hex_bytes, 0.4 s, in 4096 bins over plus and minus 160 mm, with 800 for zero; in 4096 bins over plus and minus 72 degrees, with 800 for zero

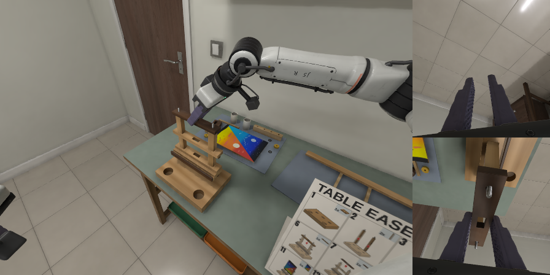R -35 309 467, -45 82 36, -63 0 -78, 31. L -397 367 107, -43 89 13, -3 13 -99, 24. Base. Head -20 40. Camera 1380, 0 64 77, 100 0 0

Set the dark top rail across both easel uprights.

8057FF80180380A7FDAB5800800800800800800D0F800800800800800
